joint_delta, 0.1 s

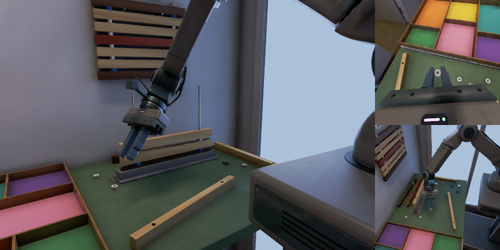R joints -17 46 7 102 53 49 44, 473 329 121, -29 60 -74, 90 44 0, 16. Torso joints 580. Base. Camera -103 461 315, 87 -45 -21, -46 -89 -1

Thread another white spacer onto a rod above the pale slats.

R508448486502513511563495 B500500500
